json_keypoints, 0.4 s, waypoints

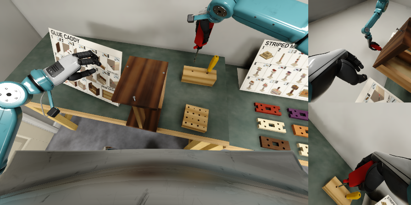R 607 -191 1113, 6 -6 -100, 100 -6 7, 29, tips -9 22 119, 23 61 124, 7 72 127. L 423 207 1125, 63 -42 -65, -32 62 -72, 21, tips 15 -29 124, 21 -64 126, 4 -65 125. Base. Head 0 62. Camera 96 0 1479, 47 0 -88, 0 -100 0
{"right": {"points": [599.2, -183.5, 1233.0, 582.3, -189.6, 1111.9, 631.1, -192.6, 1115.1], "thumb": [-9.2, 22.5, 119.3], "index": [23.1, 60.6, 123.8], "middle": [7.0, 72.3, 126.6]}, "left": {"points": [347.4, 257.9, 1202.6, 416.5, 219.9, 1110.0, 429.7, 194.7, 1139.1], "thumb": [15.2, -29.0, 124.3], "index": [21.0, -64.5, 125.5], "middle": [4.4, -65.0, 125.2]}, "base": [0.0, 0.0, 0.000], "head": [0.000, 1.084]}

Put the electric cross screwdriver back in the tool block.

{"right": {"points": [622.2, -204.6, 1177.9, 613.6, -210.7, 1057.2, 646.7, -217.1, 1059.8], "thumb": [14.5, 66.6, 104.2], "index": [19.7, 36.2, 111.5], "middle": [5.5, 53.1, 119.5]}, "left": {"points": [346.6, 257.7, 1203.0, 415.8, 219.8, 1110.2, 429.1, 194.3, 1139.7], "thumb": [14.8, -28.3, 124.7], "index": [21.0, -64.4, 125.6], "middle": [4.5, -64.8, 125.2]}, "base": [0.0, 0.1, 0.000]}
